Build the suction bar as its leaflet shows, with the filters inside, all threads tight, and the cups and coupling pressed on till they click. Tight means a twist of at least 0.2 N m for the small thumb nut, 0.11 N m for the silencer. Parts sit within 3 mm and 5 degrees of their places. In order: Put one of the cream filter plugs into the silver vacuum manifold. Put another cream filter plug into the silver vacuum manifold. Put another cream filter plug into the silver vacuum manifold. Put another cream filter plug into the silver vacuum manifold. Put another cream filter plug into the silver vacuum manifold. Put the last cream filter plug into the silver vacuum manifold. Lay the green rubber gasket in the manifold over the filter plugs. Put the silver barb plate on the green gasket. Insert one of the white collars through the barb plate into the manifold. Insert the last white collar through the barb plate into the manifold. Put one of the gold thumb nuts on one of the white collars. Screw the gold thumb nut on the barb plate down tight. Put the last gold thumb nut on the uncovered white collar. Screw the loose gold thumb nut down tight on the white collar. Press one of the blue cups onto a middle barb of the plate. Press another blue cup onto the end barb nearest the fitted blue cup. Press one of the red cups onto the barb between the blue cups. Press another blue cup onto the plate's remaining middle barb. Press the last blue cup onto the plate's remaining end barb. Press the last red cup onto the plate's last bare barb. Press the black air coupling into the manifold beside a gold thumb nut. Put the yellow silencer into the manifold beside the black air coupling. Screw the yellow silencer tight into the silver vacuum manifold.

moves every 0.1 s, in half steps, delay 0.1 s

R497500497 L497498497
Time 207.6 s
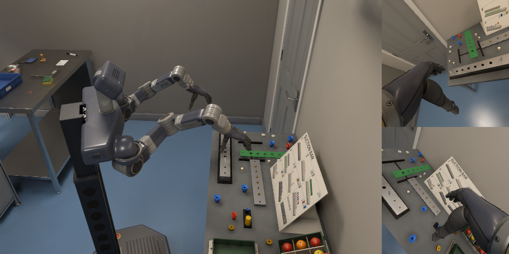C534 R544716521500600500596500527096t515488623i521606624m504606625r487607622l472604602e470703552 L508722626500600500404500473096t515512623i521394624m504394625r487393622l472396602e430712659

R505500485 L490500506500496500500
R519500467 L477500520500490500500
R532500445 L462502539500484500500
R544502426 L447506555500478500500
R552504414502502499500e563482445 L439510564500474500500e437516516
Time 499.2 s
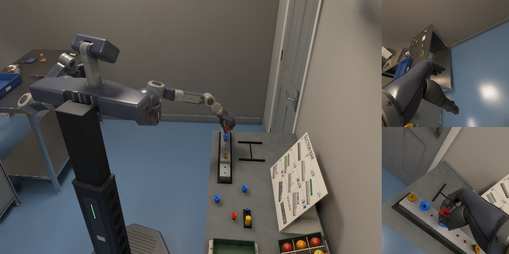C534 R548763629500600501600500505012t516532624i524559625m505559625r490543556l478542551e449690609 L324710674501600500525500403096t515512623i521394624m504394625r487393622l472396602e284699599

R500508500
hold
hold
hold
hold
R502498496
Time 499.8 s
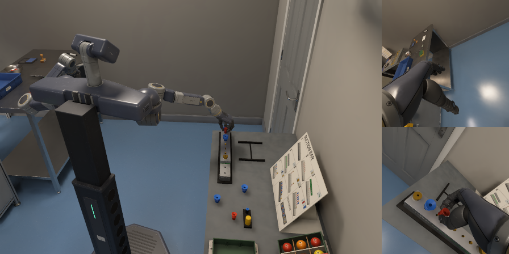C534 R547765630499600501600501506012t516532624i524559625m505559625r490543556l478542551e449691609 L324710674501600500525500403096t515512623i521394624m504394625r487393622l472396602e284699599

R503498495
Rt499509498m500496498
hold
hold
R500506500
R500512500e508500501
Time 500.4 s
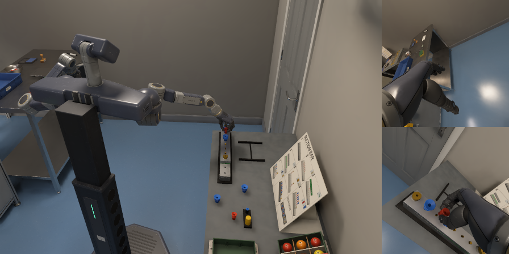C534 R547765629499600501600501506012t515533624i524559625m505560625r490543556l478542551e449691609 L324710674501600500525500403096t515512623i521394624m504394625r487393622l472396602e284699599

R502514499e507504499
R502514499
R500516497
R500516497
R500510497
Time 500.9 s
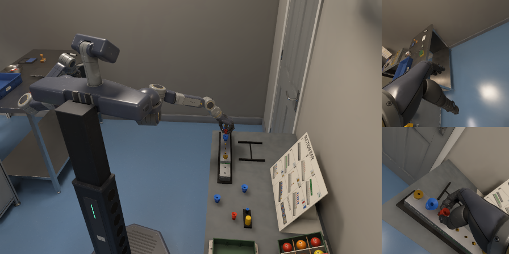C534 R547769630499600501600501506012t515533624i524559625m505560625r490543556l478542551e450693609 L324710674500600500525500403096t515512623i521394624m504394625r487393622l472396602e284699599

hold
Rm500495498
hold
Rt500509497
hold
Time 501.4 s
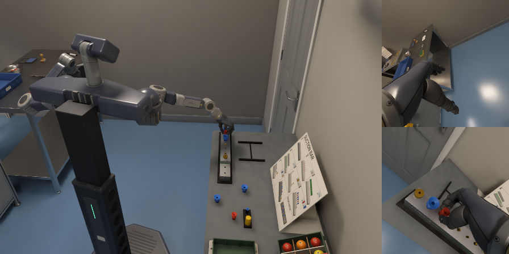C534 R547771630499600501600501506013t515532624i524559625m505561625r490543556l478542551e450694609 L324710674500600500525500403096t515512623i521394624m504394625r487393622l472396602e284699599

hold
R500502497t501518494i499493498m500490496
R500504497t503529488i498487495m500485493r500500501l500500501
R500508497t503532486i497486495m500484492
R502510499i497486495m500483492r499500500l501500500
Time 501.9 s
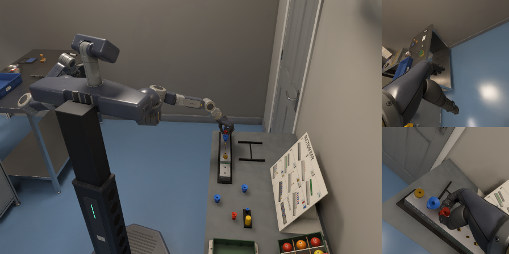C534 R547771630499600501600501506013t515533624i524559625m506561625r490543557l478542552e450694609 L324710674500600500525500403096t515512623i521394624m504394625r487393622l472396602e284699599

R502512499l500500499
R500514497501500502500t504533485i497485494m498482491r500500499
R500518497
R500524497
hold
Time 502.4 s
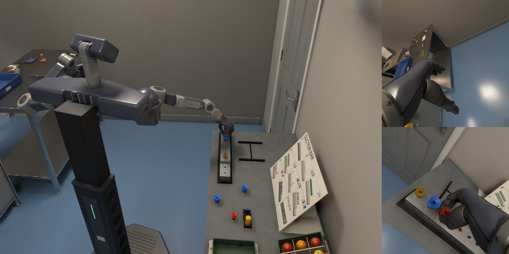C534 R547772630500600502600500506011t515533624i524558625m503560624r490543556l478542551e451696608 L324710673501600500525500403096t515512623i521394624m504394625r487393622l472396602e284699599

Ri497485493m502484492
hold
hold
R502512496t504530487i496486495m502485494
R502504496t504527489i496488496m502486495
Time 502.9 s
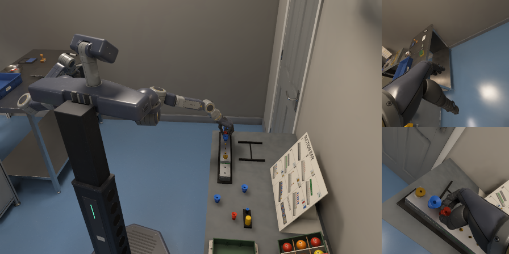C534 R547773630499600502600500506010t514533624i525557624m503560624r490543556l478542551e451696608 L324710674501600500525500403096t515512623i521394624m504394625r487393622l472396602e284699599

R503496497t503525490i497489496m502487495
R503490497t503524491
R502490496t503523491i498489496m502487494
Ri498490496m501488494
Rt502522492
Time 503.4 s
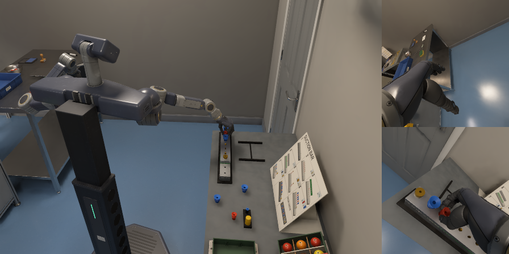C534 R547772630498600501600501506013t515532624i524558625m506561625r490543556l478542551e450695608 L324710674500600500525500403096t515512623i521394624m504394625r487393622l472396602e284699599

hold
Rt501516495i498493498m500491496
Rt500506499i499498500m500497499
Rt500499500i500501500m500501500
Rt500499500i500502500m500502500
Rt500498499i500503499m500503499
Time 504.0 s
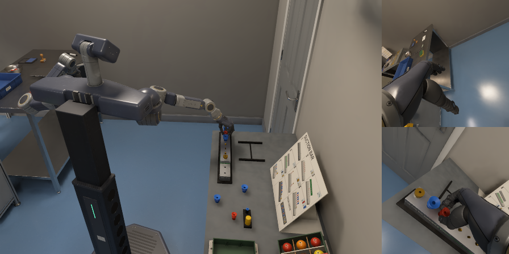C534 R548771630499600501600501506017t515529625i525560626m505562626r490543556l478542551e450695609 L324710674500600500525500403096t515512623i521394624m504394625r487393622l472396602e284699599

Rt500498499i500504500m500504500
Rt500489499i500513500m500511500r500499502l501498502
Rt500488500i500514500m501512500r500498506l500499503
R500502497t500491501i499511500r500499504l501498506
Rr500499503l501499504
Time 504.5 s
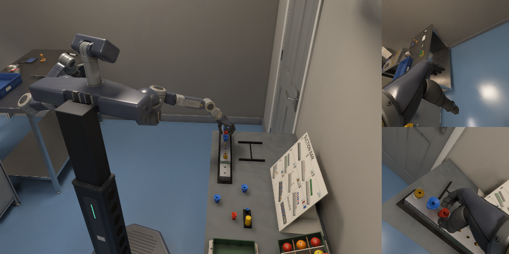C534 R547771630499600501600501506040t515519624i525573625m506574625r490541560l478540553e450695609 L324710674500600500525500403096t515512623i521394624m504394625r487393622l472396602e284699599

Rr500500502l500500502
Rl500500502
R500496497r500500502
R502482493r500500502e504484505
R502466487r500500502l501500502e497472505
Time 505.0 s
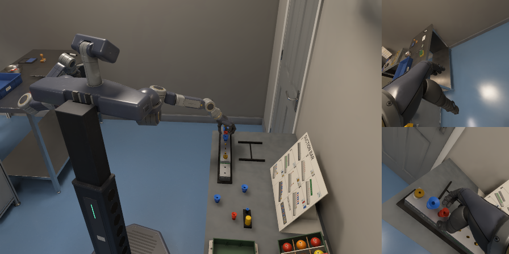C534 R547770629499600501600501506045t515517625i524576625m506577625r490541564l478539558e450693609 L324710674500600500525500403096t515512623i521394624m504394625r487393622l472396602e284699599

R505458472r500500502e497468505
R507458454e500460506
R512470426r500499501e510458505
R515482405e518462503
R517494395e527472500
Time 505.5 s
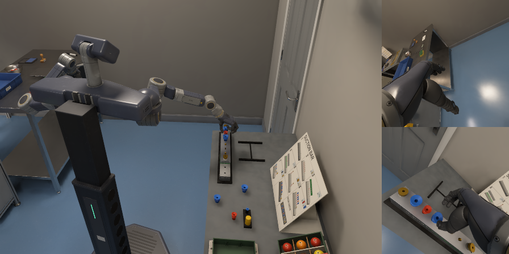C534 R550761614499600501600501506045t515517625i524576625m506577625r490540566l479539560e452682610 L324710674501600500525500403096t515512623i521394624m504394625r487393622l472396602e284699599

R518502391499498498500e536486498
R518506391
R517506392
R517508392
R517510392e550534488
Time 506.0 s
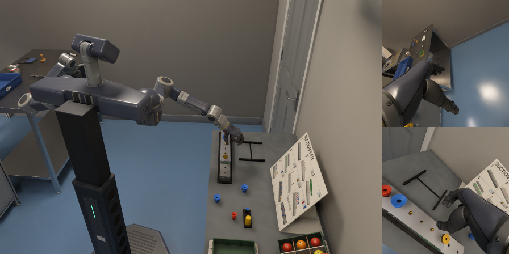C534 R554762585499600501600500506045t515517625i524576625m506577625r490540566l479539560e462685609 L324710674501600500525500403096t515512623i521394624m504394625r487393622l472396602e284699599

R517514392e556538482
R517522395e560542477
R515528396e561548470
R515530396499498498500e559552464
R515530396e562550456
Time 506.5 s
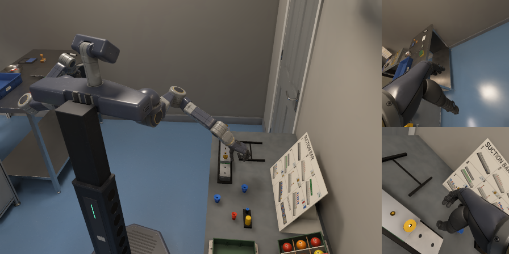C534 R559768556500600500600500507045t515517625i524576625m506577625r490540566l479539560e479697601 L324710674501600500525500403096t515512623i521394624m504394625r487393622l472396602e284699599

R515532399e564544449
R515534402e560542444
R514534407e553540442
R510534427e538534453
R506530452e523526466
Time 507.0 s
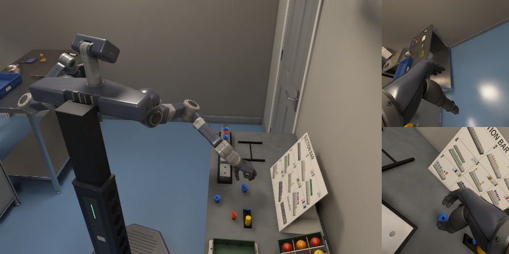C534 R563777531500600500600500508045t515517625i524576625m506577625r490540566l479539560e495708587 L325710674500600500525500403096t515512623i521394624m504394625r487393622l472396602e284699599

R501518477e510512484
hold
hold
hold
hold
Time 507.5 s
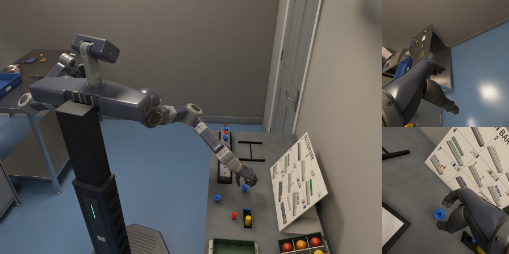C534 R563780529500600500600500507045t515517625i524576625m506577625r490540566l479539560e496710584 L324710674500600500525500403096t515512623i521394624m504394625r487393622l472396602e284699599

hold
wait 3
R500514500
R499528498
R497530497
R499524498
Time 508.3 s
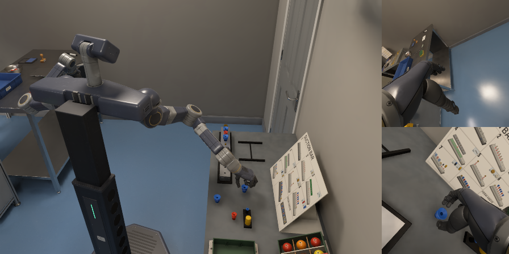C534 R563784529500600500600500507045t515517625i524576625m506577625r490540566l479539560e495713583 L324710674500600500525500403096t515512623i521394624m504394625r487393622l472396602e284699599

hold
hold
R499500498
hold
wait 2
Rt500510499i500492500m500491500
